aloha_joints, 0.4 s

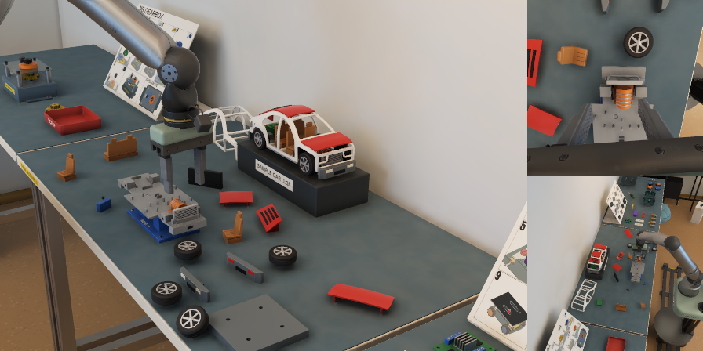R joints -11 33 -49 108 31 53 32, 473 -217 120, 0 0 -100, -100 -9 0, 59. Torso joints 525. Base. Camera -83 -1351 671, 50 77 -39, 84 -54 0
[-0.200, 0.575, -0.862, 1.882, 0.540, 0.928, 0.562, 0.53, 0.525, 0.000, 0.000, 0.000]

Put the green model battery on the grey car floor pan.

[-0.323, 0.570, -0.742, 1.840, 0.476, 0.912, 0.468, 0.63, 0.525, 0.000, 0.000, 0.000]
